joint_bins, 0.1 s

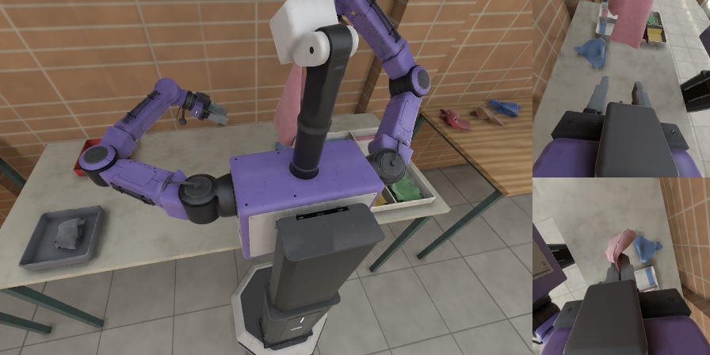R joints 119 40 110 88 -9 -137 36, 449 -133 1312, 13 32 -94, 98 -21 6, 6. L joints 92 63 93 98 -12 -81 -48, 498 145 1097, -10 -85 -52, -99 13 -2, 44. Torso joints 753. Base. Camera -306 190 1667, 63 -17 -76, -23 -97 3

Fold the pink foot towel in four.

128 128 128 128 128 128 128 15 123 128 127 128 129 130 120 119 128 128 128 128
